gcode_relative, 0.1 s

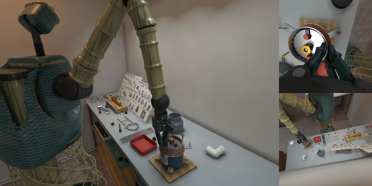R 178 -654 154, 3 -1 -100, -72 69 -3, 9. Base. Camera -473 -921 667, 82 48 -32, 49 -87 -7

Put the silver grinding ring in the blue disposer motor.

G91 G1 X1.9 Y0.4 Z-0.5 A0.0 B0.0 C0.0 S0.0
